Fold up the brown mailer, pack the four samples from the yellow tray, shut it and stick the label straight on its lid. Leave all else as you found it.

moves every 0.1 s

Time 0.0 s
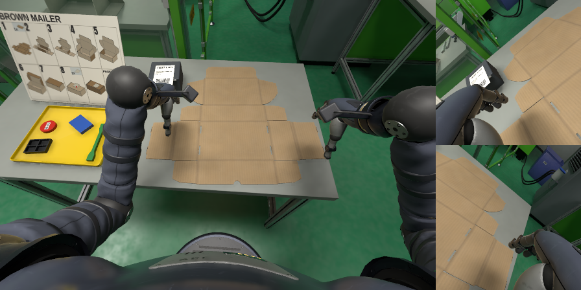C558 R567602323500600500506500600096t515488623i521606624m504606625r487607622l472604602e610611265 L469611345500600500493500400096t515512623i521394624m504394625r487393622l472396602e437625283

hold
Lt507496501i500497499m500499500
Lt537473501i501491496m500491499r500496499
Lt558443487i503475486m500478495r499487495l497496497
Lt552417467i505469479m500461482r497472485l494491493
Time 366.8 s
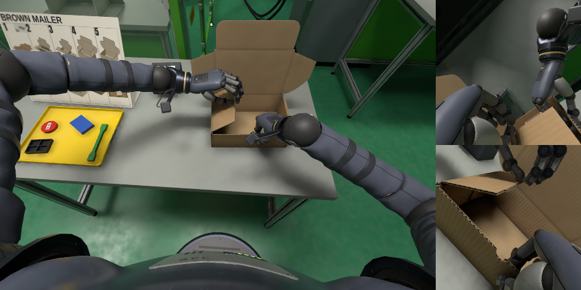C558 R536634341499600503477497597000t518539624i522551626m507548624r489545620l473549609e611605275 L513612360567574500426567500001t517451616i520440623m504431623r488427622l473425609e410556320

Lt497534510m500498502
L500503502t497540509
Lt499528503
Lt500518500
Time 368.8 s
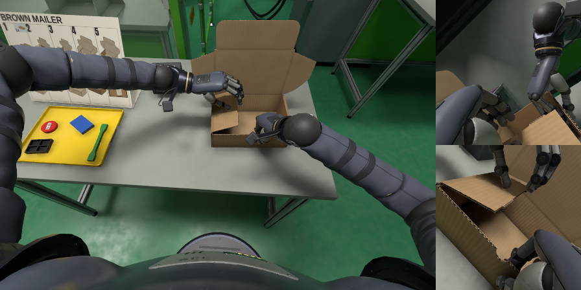C558 R536634341499600503477497597000t518539624i522551626m507548624r489545620l473549609e611605275 L513614360562579499421562500025t515472624i521432625m504431625r488432622l473430610e412553321

L500505501500500513500t503471489i500517495m500510497r500505500l500505500
L500504501500500513500t503474488i499516495m500510497r500504500l500504500
L500504502500500513500t502486494r500504500l500504500
L500504502500500513500t502489494i499511496
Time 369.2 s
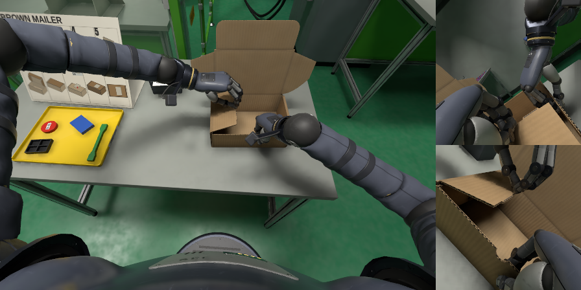C558 R536634341499600503477497597000t518539624i522551626m507548624r489545620l473549609e611605275 L513616360546589499411546500000t516449616i520442623m504441622r488438622l472436610e417542323

L500504503500500513500t502491495
L499505502500500515500t502490494e523474502
L500505502500500517500t503488493i500513495m500503499e527473501
L501505502500500518500t502492496i500510496m500501500e530475501
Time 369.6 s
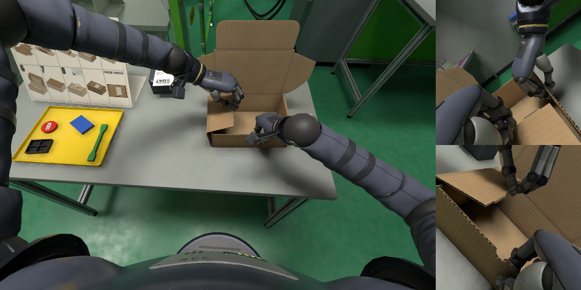C558 R536635341499600503477497597000t518539624i522551626m507548624r489545620l473549609e611605275 L512618360525597500403525501000t516448616i521442623m504443622r488439622l472437610e427531323

L501506502500500516500t502495498i500509497
L498505502500500513500t501501501i499505498m500498501r500499500l500499500
L495504502500500510500t500514506i500498501m500494503r500496500l500496500e517488498
L493503502500500507500t499526507i500488502m500487503r500490500l500491500
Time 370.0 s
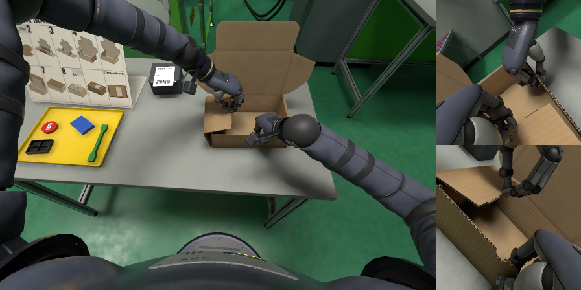C558 R536635341499600503477497597000t518539624i522551626m507549624r489545620l473549609e610605275 L510620360505600500400505500000t516451618i521442623m504441623r488438622l472436610e438524323

L492503502499500504500t499521506i500492502m500493503r500495500l500495500e500498499
L493502502499500503500t499524503i500484501m500488501r500490500l500490500
L493503502t499513501i500497500m500498500r500499500l500498500e495500500
L493503501500500501500t499519500i500491500m500491500r500491500l500491500
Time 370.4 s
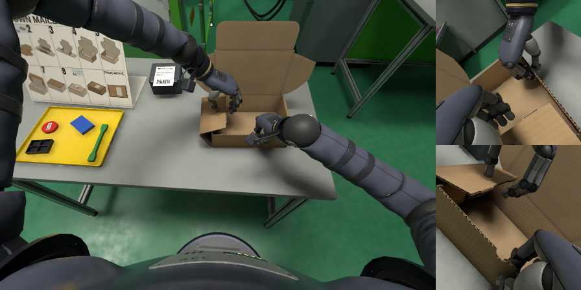C558 R536635341499600503477497597000t518539624i522551626m507549624r489545620l473549609e611605275 L507620360500600499400500500035t515478624i521428625m504429625r488428622l472426610e437523323

L492503502t499511500i500499500m500498500r500498500l500498500e490504500
R499513499 L493503502t500517499i500490500m500489500r500489500l500489500
L493503502t500509499i500496500m500496500r500496500l500496499e490505500
L494503502t500514498i500488500m500488500r500488500l500488499
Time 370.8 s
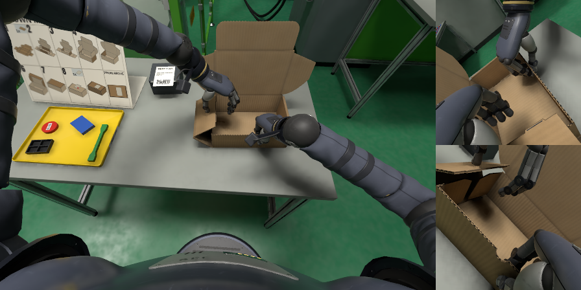C558 R536635341499600503477497597000t518539624i522551626m507548624r489545620l473549609e610605275 L504621360499600500400499500059t515495624i521421625m504421625r488421622l472418610e433524322

L495503502t500519498i500483500m500484500r500483500l500485497
L497503502t501518498m500484500l500486497e494503500
R500513499
Lt501503500
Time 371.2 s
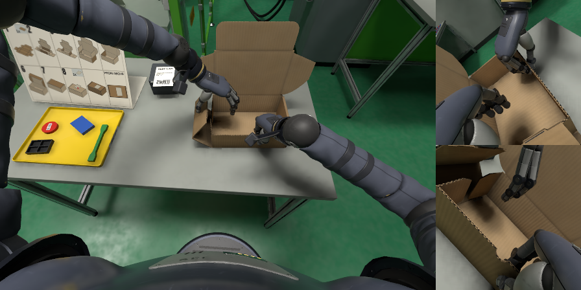C558 R536635341499600503477497597000t518539624i522551626m507548624r489545620l473549609e611605275 L502621360499600500400499500095t515515621i521405625m504405626r488404622l472403606e431525322

Lt500498501
Lt500494502
Lt500492502
Lt500491502
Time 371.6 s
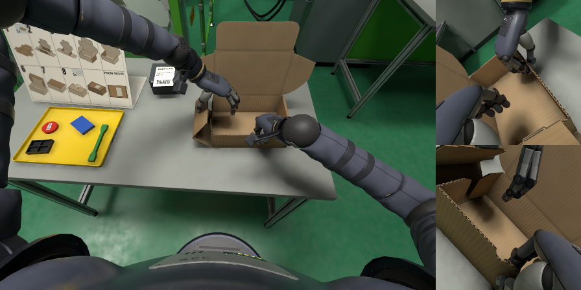C558 R536635341499600503477497597000t518539624i522551626m507548624r489545620l473549609e611605275 L502621360499600499400499500092t515511623i521404625m504404625r488404622l472403606e432525323

Lt500491502
Lt500492502
Lt500492501
hold
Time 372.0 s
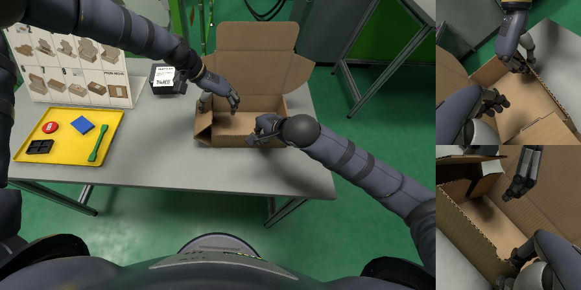C558 R536635341499600503477497597000t518539624i522551626m507548624r489545620l473549609e611605275 L502621360499600499400499500085t515504624i521404625m504404625r488404622l472403606e432525323

Lt500495501
hold
hold
hold
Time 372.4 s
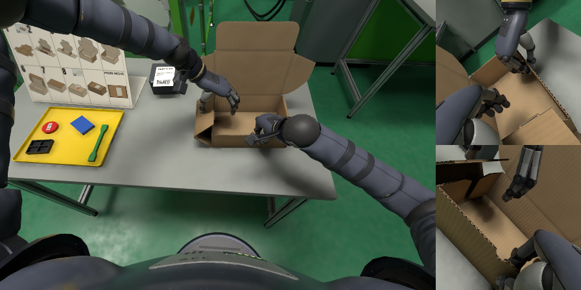C558 R536635341499600503477497597000t518539624i522551626m507548624r489545620l473549609e611605275 L502621360499600500400499500082t515500625i521404625m504404625r488404622l472403606e432525323

L499501502t499499500
L496496502500500499500e490501498
L492491502500500497500
L486485502500500496500t500500499e472502493
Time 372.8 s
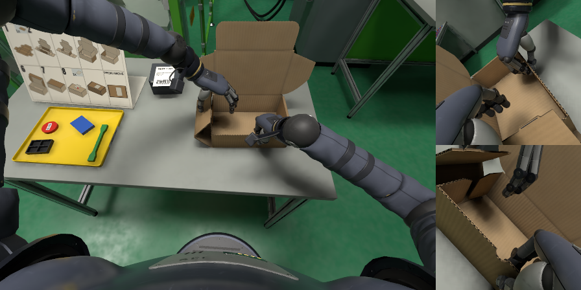C558 R536635341499600503477497597000t518539624i522551626m507548624r489545620l473549609e610605275 L500619360501600500400501500082t515500625i521404625m504404625r488404622l472403606e428525322

L481480502500500496500e465504491
L476481502500500496500t500501499e463506489
L473485502499500497500t500502500e464509488
L472491502499499497500e464514487
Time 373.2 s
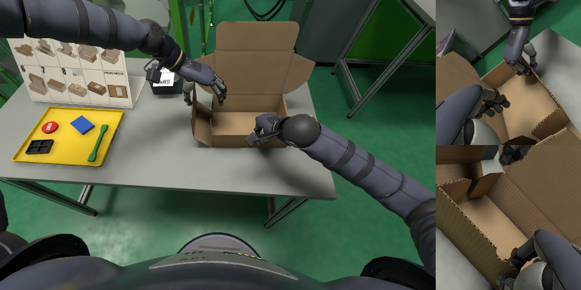C558 R536635341499600503477497597000t518539624i522551626m507548624r489545620l473549609e611605275 L491611360507600500400507500082t515501624i521404625m504404625r488404622l472403606e412528317

L470495502499499497500
L469497501499499497500
L469497501500499496500
L469501501500499496500e470518483
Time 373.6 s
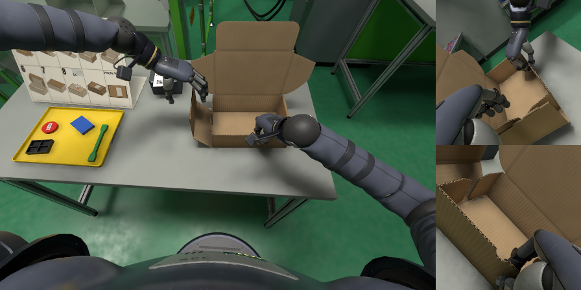C558 R536635341499600503477497597000t518539624i522551626m507548624r489545620l473549609e611605275 L477608360512599500401512498083t515502624i521404625m504404625r488404622l472403606e399532310

L469505501500499496500
L474507501499499497500
L483506501499499498500
L492504502
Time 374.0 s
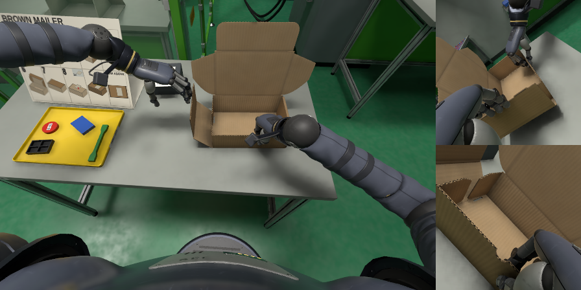C558 R537636341499600503477497597000t518539624i522551626m507548624r489545620l473549609e611605275 L467610359517599500401517497083t515502624i521404625m504404625r488404622l472403606e390539305

hold
hold
hold
L500505503500501500500
L501510503
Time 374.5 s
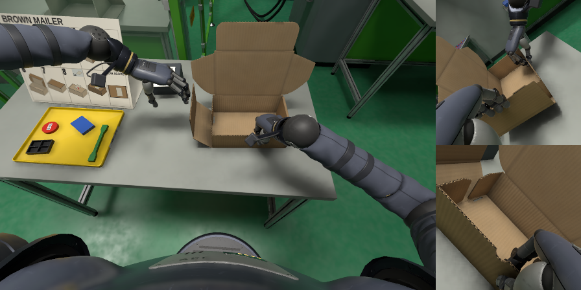C558 R536636341499600503477497597000t518539624i522551626m507548624r489545620l473549609e611605275 L466611360517599500401517497083t515502624i521404625m504404625r488404622l472403606e389539305

L505512503500502500500
L510510503500503500500
L515506503
L518502503
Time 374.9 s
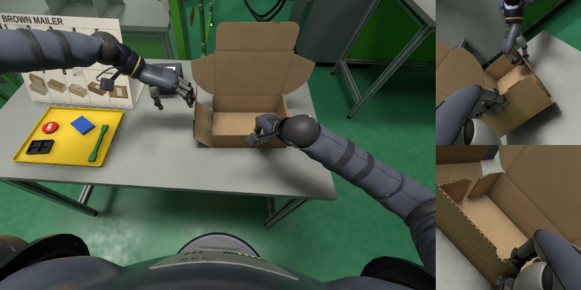C558 R536636341499600503477497597000t518539624i522551626m507548624r489545620l473549609e611605275 L470615360517599500401517500083t515502624i521404625m504404625r488404622l472403606e393541308

L520498502500500501500
L521497501500500502500
L522497501
L522498501500500501500
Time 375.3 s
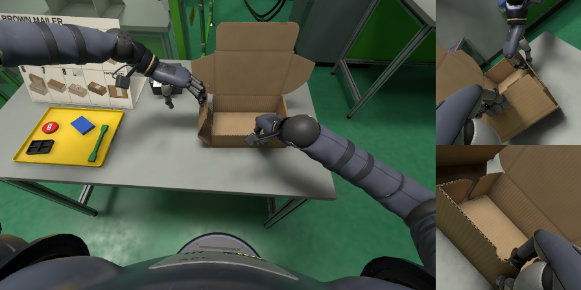C558 R536636341499600503477497597000t518539624i522551626m507548624r489545620l473549609e611605275 L479613360515599500401515500083t515502624i521404625m504404625r488404622l472403606e398539311

L521500501499500501500
L521501501499500501500
L521502502500500501500
L520502502500500502500
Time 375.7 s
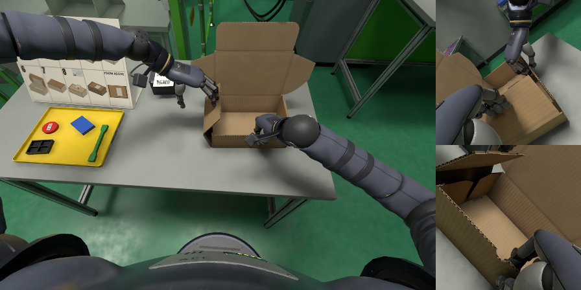C558 R536636341499600503477497597000t518539624i522551626m507548624r489545620l473549609e611605275 L488613360513599499401513500083t515502624i521405625m504404625r488404622l472403606e404537315

L519504502500500502500
L519506502500500502500
L519509502500500502500
L518511502500500503500i500499500
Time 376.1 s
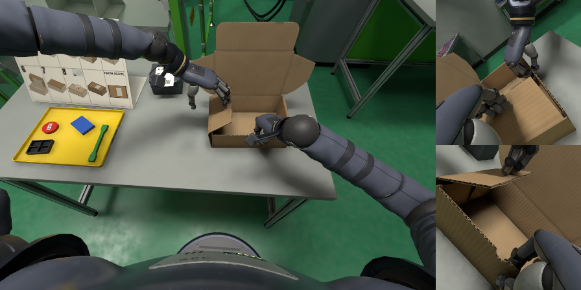C558 R536636341499600503477497597000t518539624i522551626m507548624r489545620l473549609e611605275 L496615360510599499401510500083t515502624i521405625m504404625r488404622l472403606e412536319

L516514501500500503500
L513517501500500504500
L509519502500500504500
L506519502500500504500
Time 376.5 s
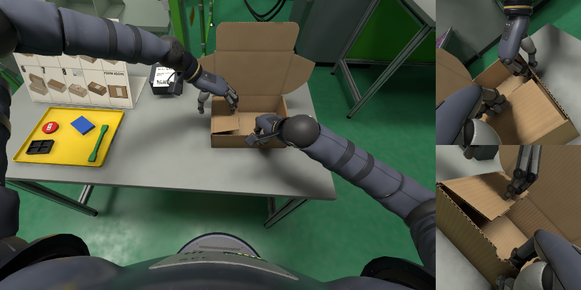C558 R536636341499600503477497597000t518539624i522551626m507548624r489545620l473549609e611605275 L502622360505600499400505500083t515502624i521404625m504405625r488404622l472403606e420537323

L503517502500500503500
L502513502500500502500
L501508501
L500504501
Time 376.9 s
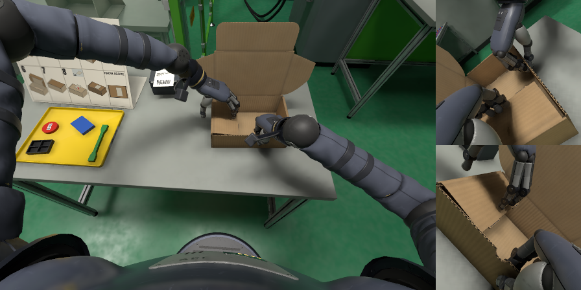C558 R536636341499600503477497597000t518539624i522551626m507548624r489545620l473549609e611605275 L503627360502600500400502500083t515502624i521404625m504405625r488404622l472403606e423538324

hold
Lm500499500
L500503502t500497500i500504500m500503500r500503500l500503501
L501509502500500501500t500491501i500505501m500502500
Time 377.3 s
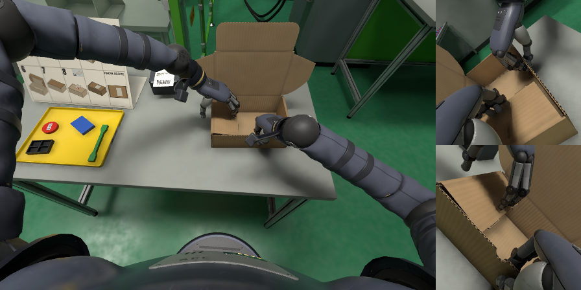C558 R536636341499600503477497597000t518539624i522551626m507548624r489545620l473549609e611605275 L503627360502600500400502500083t515502624i521404625m504404625r488404622l472404607e423539324

L501514502500500502500t501479501i500510501m500506500r500506500l500504502
L500516502t502466497i499517500m500510499r500505500l500504502
L499516502t502465494i499519499m500511499r500505500
L498516502t502469492i499521498m500512499r500506500l501506501
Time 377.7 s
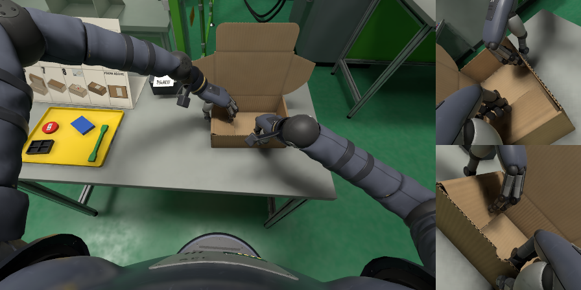C558 R536636341499600503477497597000t518539624i522551626m507548624r489545620l473549609e611605275 L502632360500600500400500500050t516480624i521417626m504414624r488410622l472409609e425541325

L499515502t502474493i500515499
L500514502t501483496i500507499m500503500
L501513501t502478493i500513497m500511499r500507500l499504499
L501512501t501482495i500510498m500509500r500513500l499509499
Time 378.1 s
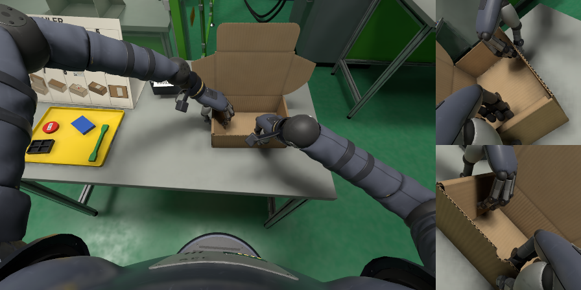C558 R537636341499600503477497597000t518539624i522551626m507548624r489545620l473549609e611605275 L501637360499600500400499500032t516472623i520428625m504422624r488416622l473416611e424544325

L500511501t501485497m500509500r500514500l499512498
Lt500492499i500501500m500502500
L503506501t500499500i500496501m500499500
Lt500502501i500494502m500497501
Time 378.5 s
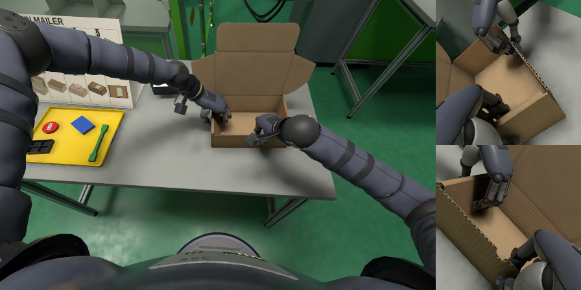C558 R537636341499600503477497597000t518539624i522551626m507548624r489545620l473549609e611605275 L500639360500600500400500500023t515470622i520433624m504430624r488429622l472428609e424546325

R500514499 Lt500504501m500497501
Lt500504501i500497500
R500513499 Lt500500501i500502499m500502500l500503500
Lt500500501
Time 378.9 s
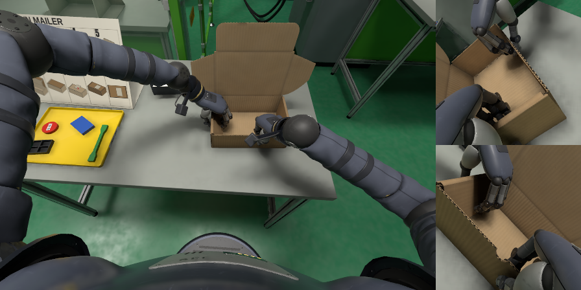C558 R536636341499600503477497597000t518539624i522551626m507548624r489545620l473549609e610605275 L500639360500600500400500500033t515475624i521428625m504427625r488430622l472429609e424546325

Lt500499500i500502500m500502500
hold
Lt500500499
hold
Li501500500
L499502502t501495500i500503500m500502500r500501500
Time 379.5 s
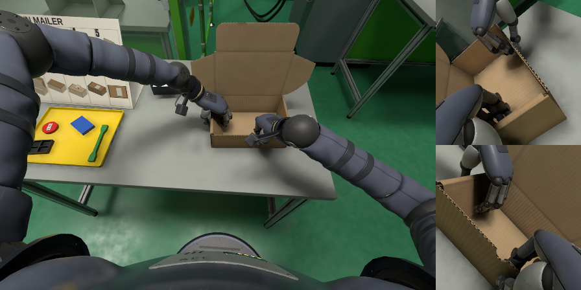C558 R536636341499600503477497597000t518539624i522551626m507548624r489545620l473549609e610605275 L500639360500600500400500500033t515476624i521428625m504428625r488430622l472431609e424546325

L498503502t501488498i500507499m500504499r500502499
L496504502t502476493i500514497m500507498r500504499
L496504502t504465485i500520494m500511497r500505499
L498503502t504466484i499519493m500509497
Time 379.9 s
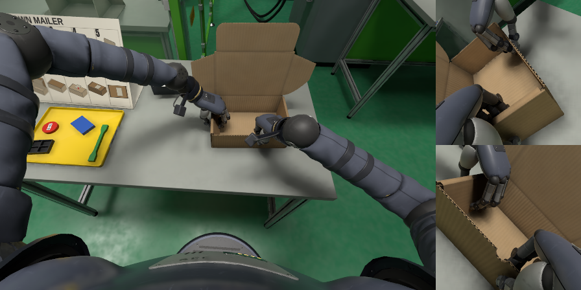C558 R536636341499600503477497597000t518539624i522551626m507548624r489545620l473549609e611605275 L499640360500600500400500500020t515467622i521433625m504432624r488432621l472431609e423547325

L498504501t504467484i499522492m500511497r500504499l500503500
L498504501m501511497r500505499l500504500
L499504502t504469485i499520493m501510497l500504500
Lt504472486i499514495l500504500
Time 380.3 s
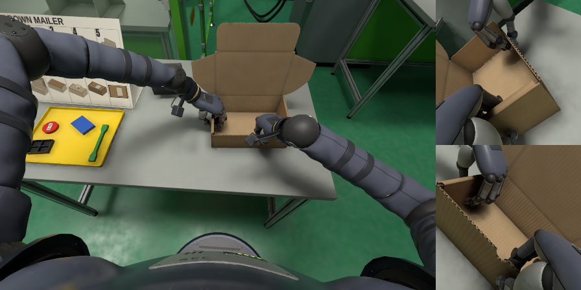C558 R537636341499600503477497597000t518539624i522551626m507548624r489545620l473549609e611605275 L497641360500600500400500500004t515459620i520441623m505440622r488438620l472435609e422548325

L502503501i499516494m500506498r500502500l500503500
Lt504472486i500517494m500507498r500502500l500503500
Lm500508498
Li499518493m500509497r500502500l501502500
L502504501
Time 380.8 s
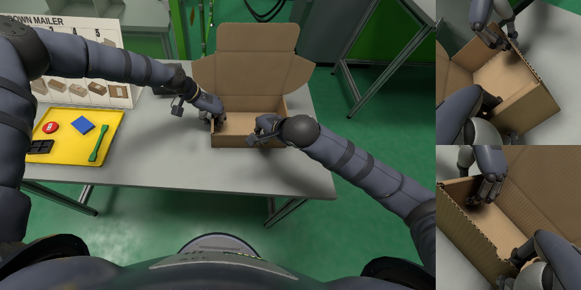C558 R537636341499600503477497597000t518539624i522551626m507548624r489545620l473549609e611605275 L497641360500600500400500500004t515460621i520442624m504441623r488439620l472439609e422548325

hold
Lt504471485r500503499
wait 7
Li501517493m501509495
L501506502
L500509502
L500511502
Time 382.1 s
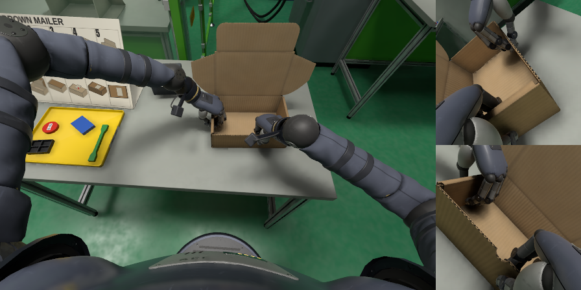C558 R536636341499600504477496597000t518539623i522552626m507549624r489545620l473549609e611605275 L497641360500600500400500500004t515460621i520442624m505441623r488440620l473440609e422548325

L499512502
R500514499 L498513502t505469483m500507498
L498514502
L497514501
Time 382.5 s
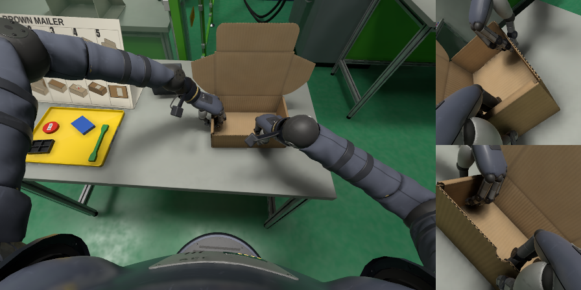C558 R536636341499600504477496597000t518539623i522552626m507549624r489545620l473549609e611606275 L497641361501600501400501500003t515459621i520441624m505441623r488440620l473439609e421549325

R500514500 L497515502
hold
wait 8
Lt504474486i500515494m500506497l500501500
L498511502t503480491i501511496m500504499r500501500
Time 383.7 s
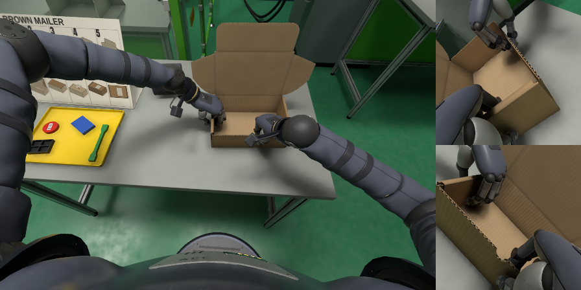C558 R536636342499600504477496597000t518539623i522552626m507549624r489545620l473549609e610606275 L497641361501600501400501500004t515459621i520441624m505440623r488440620l473439609e421549325

L498508502t503485494i501509497m500503499
L498506502t502488496i501507498m500503500r500501500
L498505501t501490497i500506498m500502499r500501500
Lt501492497i499505498
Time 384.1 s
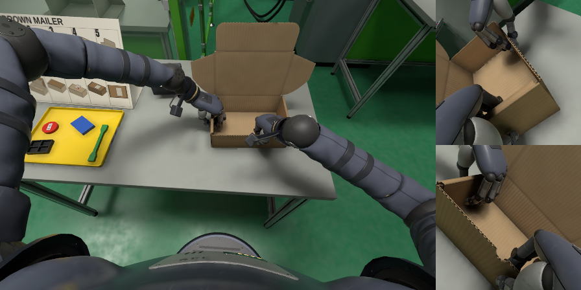C558 R536636341499600503477496597000t518539623i522551626m507548624r489545620l473549609e610605275 L497641360500600500400500500005t515459622i521440624m505439624r487439621l473439609e421548325

L498505501t501493497m500502499
Lt501494498i499505499
Lt501495499m500502500
L498504502i500505499
Lm500503500r500501500
Lt501494498
hold
Rt502529486i498483492m498492496r500499499 Li500506499
R500511500t500509497i499495498m499498499r500499500 Ll500501500
R501507499t500499500i501501500m501501500r500501500l500501500
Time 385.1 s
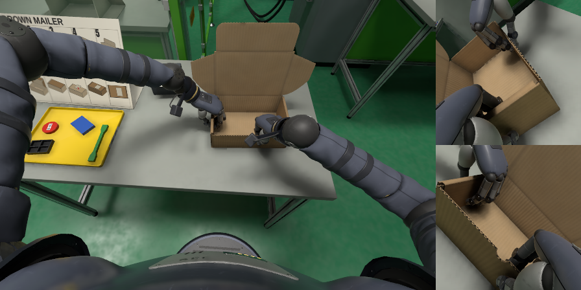C558 R536636341499600503476497597000t517539624i519552626m504549624r488545620l473549609e610605275 L497640360500600500400500500006t515460622i521440625m504439625r487439621l473439609e421548325

R501502500t501498500i502502500m502502500r500502500l500503500 Li500506498
R501495500t500497500i501503500m502503500r500504500l500504500
R500481500t500496500i500505500m501505500r500506500l500505500
R500469500t499495500i500508499m500508500r500508500l500510500
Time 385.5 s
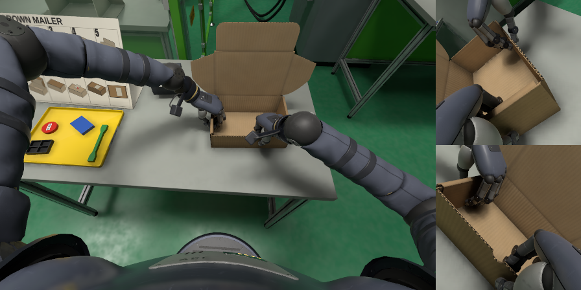C558 R536632340500600502477498597004t518535624i522556626m507552624r488549620l473552609e610604276 L497640360500600500400500501006t516460622i521440625m504439625r487439621l473439609e421547324

R499466500501502500500t498492501i500512500m499510501r500511500l499514500
R497471500501504501500t498497501i500506500m498507501r499510501l500507500
R489481501501509502500t498499500m498505501r499509502l500506500
R480490503501513503500t499503500m498501501r499503501l501500500
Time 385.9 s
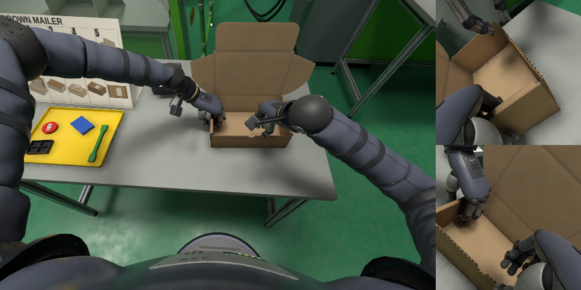C558 R534620340498600504484496599018t516530625i522564626m506562625r488561621l472563609e607603282 L496641360500600500400500500006t516460622i521440625m505440625r487439621l473439609e421547324

R471496505500515503500t500508499i499496499m499498500
R467497506501515503500t499504500i499495500m499496500r500497500l500497500
R466498505502515503500t500504499i499497499m500499499e460509521
R466500504502515503500t500507498i500495499m500498499r500496500l499496500
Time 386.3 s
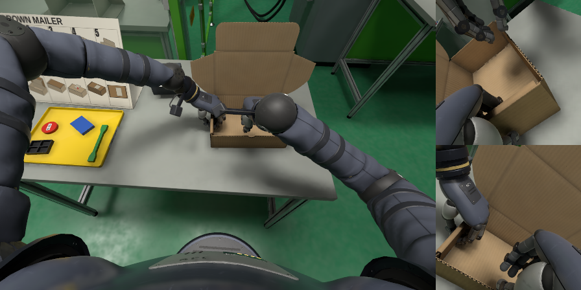C558 R521618342494600506507494600009t515535624i521560625m504560625r487560621l473562609e591607290 L497640360500600500400500500006t516460622i521440625m505440625r487439621l473440609e421547324

R465501504503515502500t500499500i500499500m500499500r500497500l500497500
R464503505503514502500t500503499i500498500m500498500r500495500l500495500 Lt500493498m500503499
R466505505503514502500t499499502i500499501m500498501l500496500
R470507504503513502500t500501501i500496500m500496500r500495500l500495500
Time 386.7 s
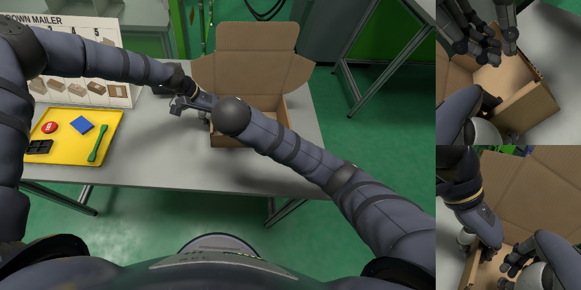C558 R506618344492599512529491595005t515538623i521558625m504558625r487555621l472557609e572610296 L497640360500600500400500500006t515460622i521440625m504440625r487439621l473440609e421547324

R480512503502507501500t500501501i500496500m500496500r500496500l500496500
R490514503t500505500i500495500m500495500e494502499
R497509502500500500500i500495500m500495500 L499504500
R499503501t500504499i500498500m500499500
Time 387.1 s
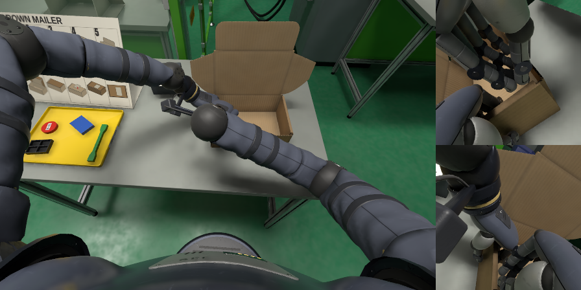C558 R500622345492599514535489593000t515541625i521553626m504553625r487551622l472553609e566611296 L497640360500600500400500500006t515460622i521440625m504440625r487439621l473440609e421547324

Rt501510497i500494498m500497499
Rt502517493i499491496m500496498
R500501500t502517493i499490496m500495498
R499504500
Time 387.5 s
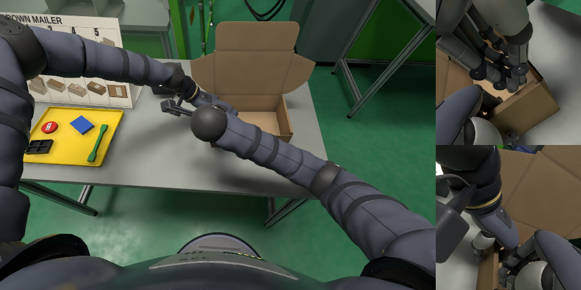C558 R500623345492599514535489593000t514545623i521553626m504551625r487551621l472553609e566611296 L497640360500600500400500500006t515460622i521440625m504440625r487439621l473440609e421547324

R498506501
R499508501
R499510500
R499511500
